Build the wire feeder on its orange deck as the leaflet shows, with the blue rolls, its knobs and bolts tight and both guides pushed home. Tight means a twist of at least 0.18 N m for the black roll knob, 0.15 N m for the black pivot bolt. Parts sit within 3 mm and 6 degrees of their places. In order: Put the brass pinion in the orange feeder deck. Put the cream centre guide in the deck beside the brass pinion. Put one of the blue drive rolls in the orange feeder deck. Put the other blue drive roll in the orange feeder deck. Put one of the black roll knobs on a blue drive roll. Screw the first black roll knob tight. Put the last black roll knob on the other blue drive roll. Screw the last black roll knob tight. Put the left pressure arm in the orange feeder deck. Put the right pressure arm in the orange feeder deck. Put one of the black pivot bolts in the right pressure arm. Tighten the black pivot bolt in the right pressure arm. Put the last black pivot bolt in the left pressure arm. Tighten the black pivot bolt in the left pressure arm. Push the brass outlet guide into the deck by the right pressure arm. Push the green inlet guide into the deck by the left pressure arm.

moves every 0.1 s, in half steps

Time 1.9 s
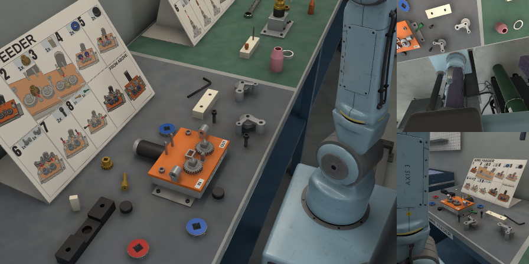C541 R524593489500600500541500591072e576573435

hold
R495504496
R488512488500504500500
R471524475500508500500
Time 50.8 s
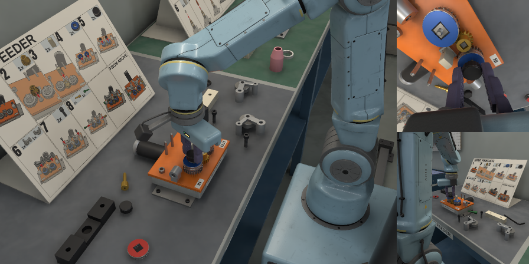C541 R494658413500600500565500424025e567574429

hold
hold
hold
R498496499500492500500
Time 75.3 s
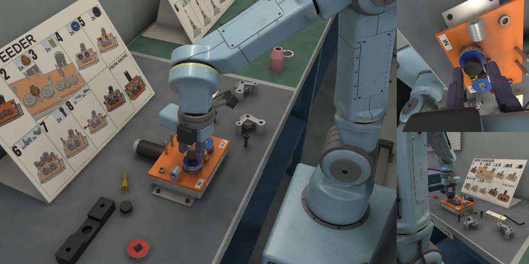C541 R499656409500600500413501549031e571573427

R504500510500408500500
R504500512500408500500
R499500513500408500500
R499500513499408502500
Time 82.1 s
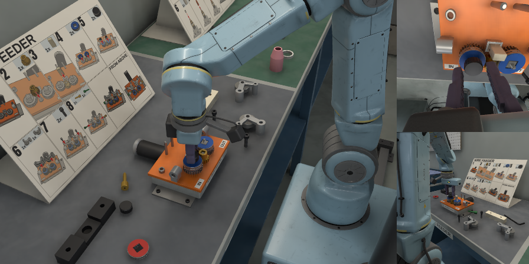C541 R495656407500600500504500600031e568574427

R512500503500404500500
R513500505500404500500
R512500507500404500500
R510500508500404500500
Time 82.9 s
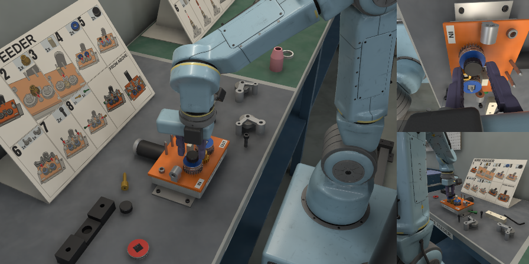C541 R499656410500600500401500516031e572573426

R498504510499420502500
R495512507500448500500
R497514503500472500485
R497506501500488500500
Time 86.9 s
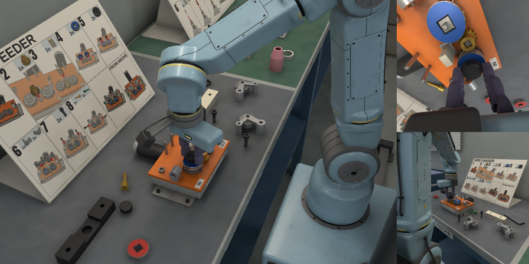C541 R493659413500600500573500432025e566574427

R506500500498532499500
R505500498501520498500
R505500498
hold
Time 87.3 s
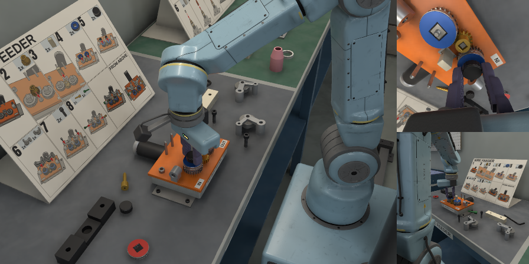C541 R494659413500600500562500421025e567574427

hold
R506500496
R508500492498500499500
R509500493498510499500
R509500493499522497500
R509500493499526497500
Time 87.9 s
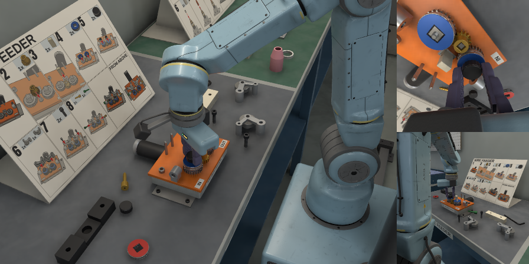C541 R494659413500600500555500416024e567574427

R509500493499526497500
R509500493499520497500
R509500493497514497500
R510500491496510498500
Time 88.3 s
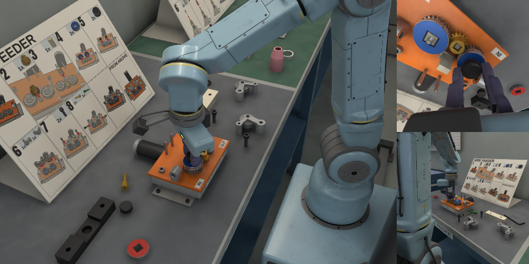C541 R494659413500600500542500409024e567574427

R510500491498510499500
R512500492499510497500
R510500491499510497500
R510500491497510497500
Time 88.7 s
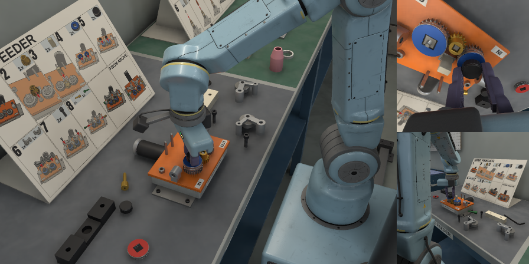C541 R494658413499600500536501407025e568574427

R510500491497510497500
R510500491497510497500
R509500489499510497500
R509500489498510499500
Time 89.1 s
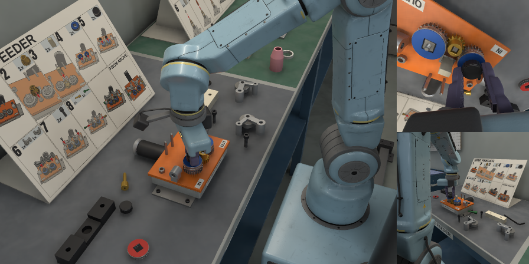C541 R494659414500600500529500404025e568574427

R509500489498508499500
R509500489497506497500
R507500488497502497500
hold
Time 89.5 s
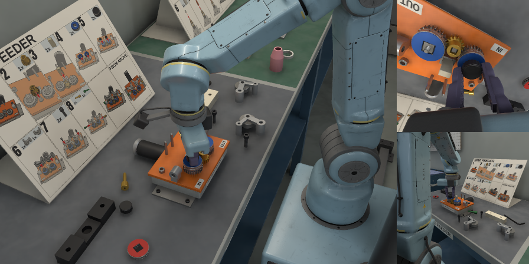C541 R495659414500600500525500403025e568574427

hold
R505500493498500499514
R503498499498500499506
R502488501
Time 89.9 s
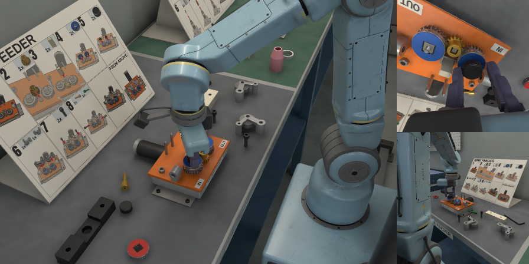C541 R495658414500600500524500403031e568574427

R500476500498496499500
R492470494500484500500
R479472487500468500500
R462486476500444500500
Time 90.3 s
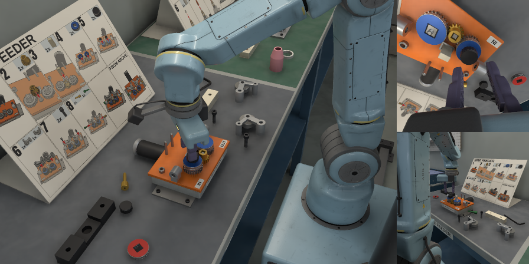C541 R492652412500600500541500409031e568574427

R449500466500422500503
R440510458500408500500
R438512457500404500500e424520505
R442512458500410500500
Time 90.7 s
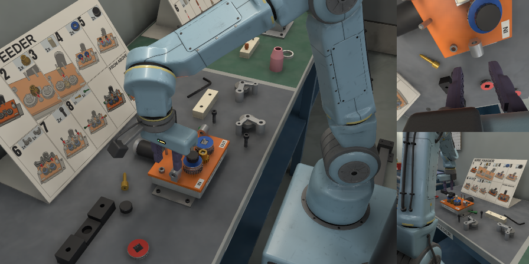C541 R479654403500600500589500455034e554577427

R449512466500422500500
R458518470500434500500
R461526473500440500500
R458534472499434502500
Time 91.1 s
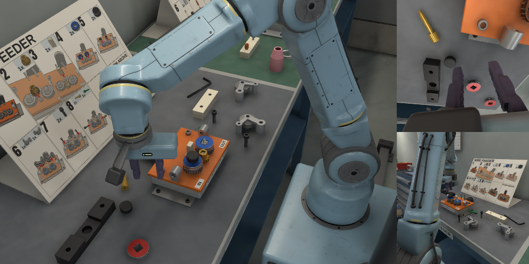C541 R469659397500600500600500504034e542581427

R455540468499428502500
R460536472500436500500
R466528477500448500500
R476518484500464500500
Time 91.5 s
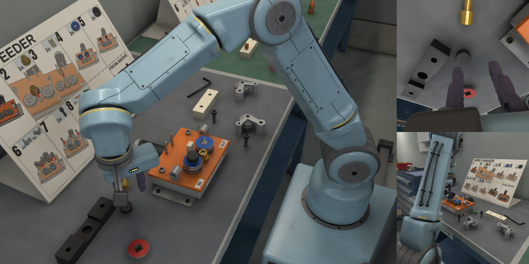C541 R461666391500600500588500547034e530588427

R485514489500476500500
R490510492499484502500
R493506495499488502500
R496502498
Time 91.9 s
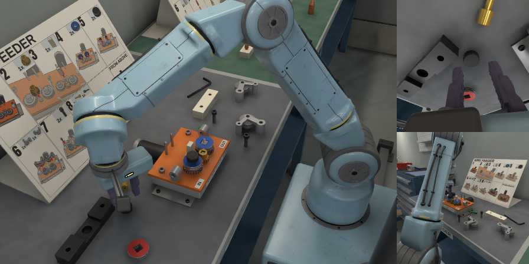C541 R459668390500600500582500557034e526590427

R496502498500496500500
hold
hold
hold
R502510501
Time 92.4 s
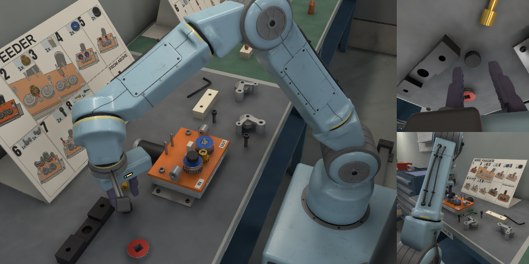C541 R458668390500600500581500558034e526590427

R503520499
R501524498
R501524498
R502520501
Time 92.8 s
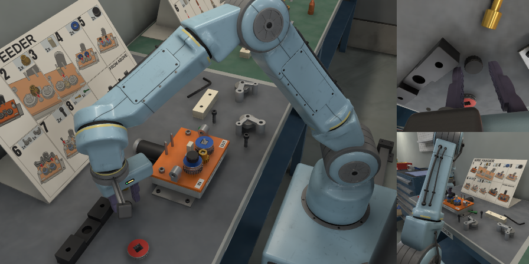C541 R459673389500600500582500558034e525591427

R500514500
R501508503
R503504503500500500482
hold
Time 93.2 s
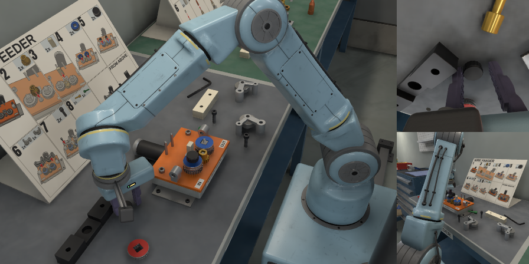C541 R459675390500600500582500558032e524591427

R500500500
hold
R500498500
R500488500e500500504
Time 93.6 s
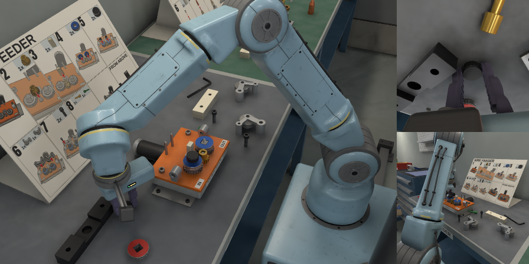C541 R459675390500600500582500558024e524591427

R500476500e506496507
R505464504500494500500
R513456510500484500500
R532454522500466500500
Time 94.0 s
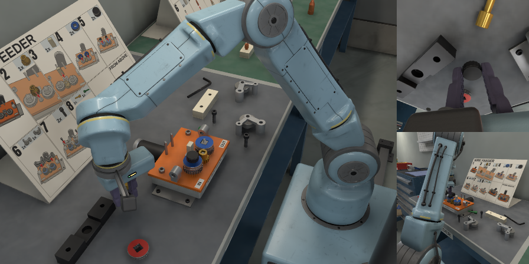C541 R460667391500600500578500562024e528589429

R548456535500446500500
R561456545500432500500
R566458549501424498500
R567460547503424499500
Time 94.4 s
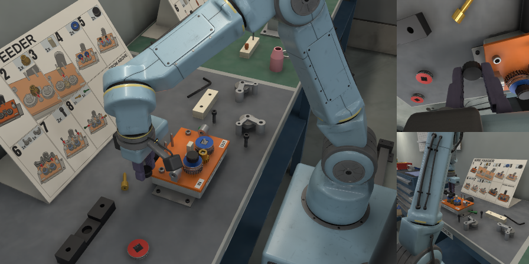C541 R473658400500600499540501591024e543581434

R563464546502428501500
R561468545500432500500
R560478544501434498500
R558488542501434498500
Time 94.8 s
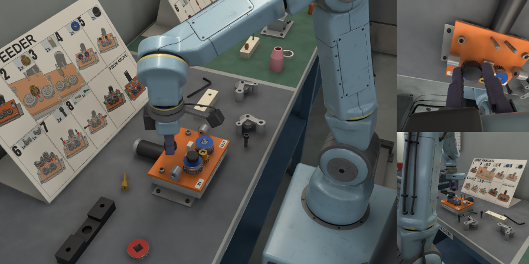C541 R487651410500600500489500599024e561575433

R557494541500434500500
R557498541500436500500
R555502540500438500500
R543504533500450500500
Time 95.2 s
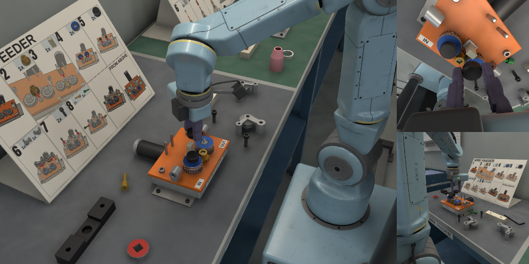C541 R499651418500600500444500583024e576573425

R531506524500464500500
R520512515500478500500
R510518508501488498500
R503516503
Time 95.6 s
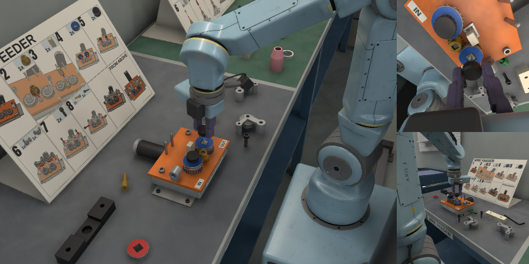C541 R504653422500600500430500571024e580573422

R502512501500498500500
R500508500
R500506500
R500504500
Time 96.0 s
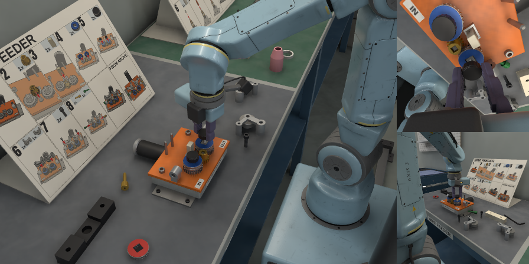C541 R504655422500600500429500570024e579573423

hold
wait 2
R499502502
R499506502
R500510500
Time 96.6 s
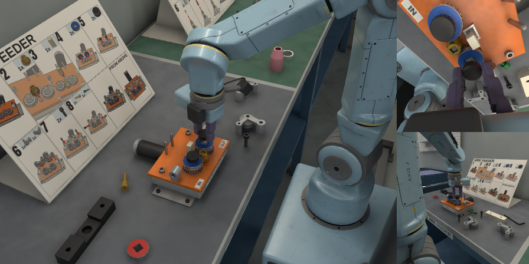C541 R504656422500600500429500570024e579573423

R501510498
R500510500
R500506500
hold
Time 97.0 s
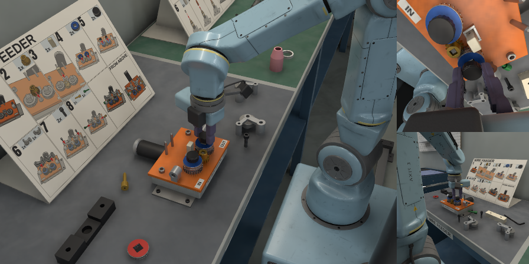C541 R504658422500600500429500570024e578573424

hold
R499504497500530500500
R495504496500560500500
R493504495500580500500
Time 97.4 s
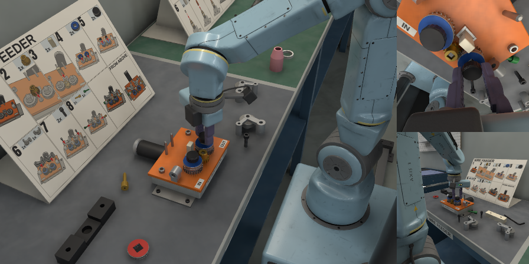C541 R503658422500600500452500587024e578573424

R491504496500590500500
R490504498500598500500
R489504500498598499500
R491504501498596499500
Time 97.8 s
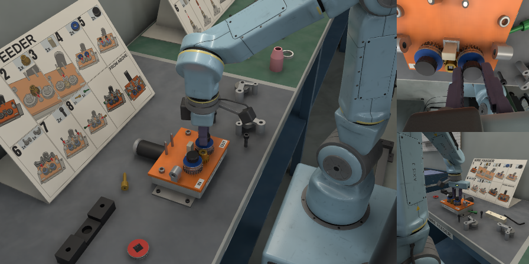C541 R501658421500600500521500598024e576573426

R490504502498596499500
R491504505498596499500
R493504506498598499500
R492504508498602499500
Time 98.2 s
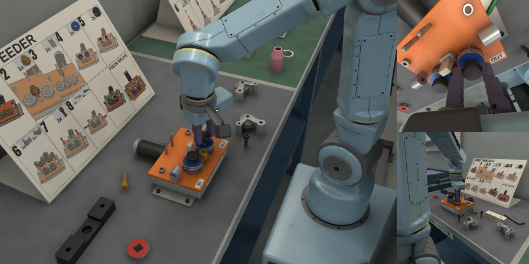C541 R499658423500600500581500559024e574573427

R494504508498600499500
R498504510500600500500
R500504511500600500500
R502504512500604500500
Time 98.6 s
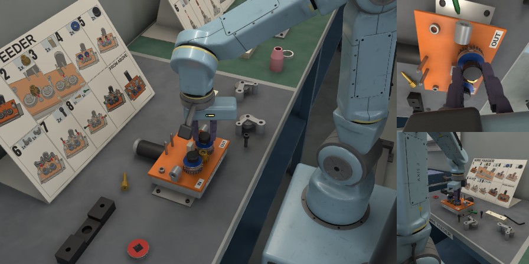C541 R499658425500600500599500488024e573573428

R504504510500606500500
R506504511500606500500
R507504509500606500500
R508504508500606500500
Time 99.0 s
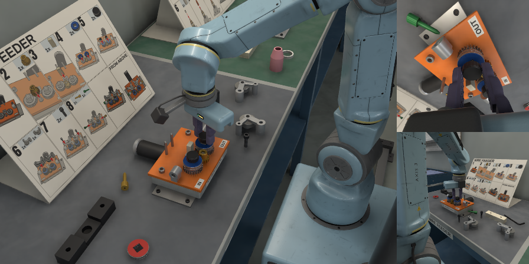C541 R500658427500600500562500422024e574573427

R510504506500608500500
R511504505500604500500
R510504502500600500500
R509504499500578500500
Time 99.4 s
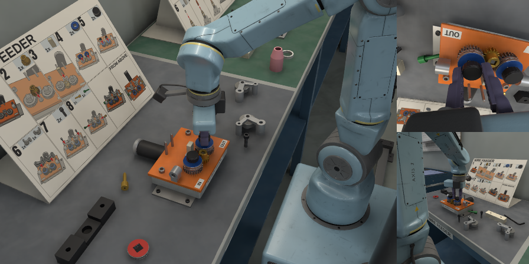C541 R502658427500600500492500400024e576573426

R504504500500546500500
R503504499500524500500e502500486
R502504501500516500500
hold
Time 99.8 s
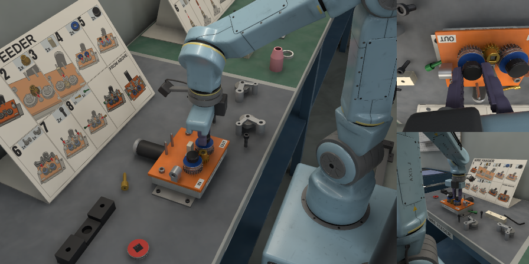C541 R503658427499600500475500403024e577573424

hold
R500504500
hold
R500500500
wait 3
R500500500500500500515
R500500500500500500506
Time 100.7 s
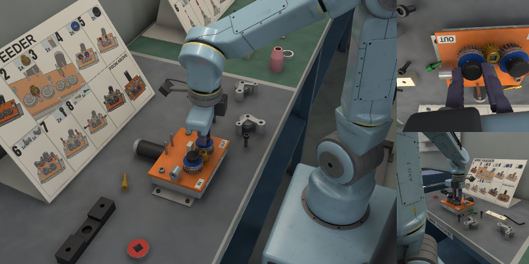C541 R503658427499600500475500403024e577573423

hold
hold
R500500500500498500500
R498494504500488500500
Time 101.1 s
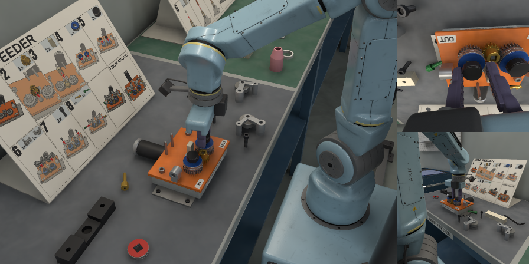C541 R503658427499600500475500403030e577573423

R498488506498472499500
R494490504500454500500
R493498501500438500500
R490500498500420500500
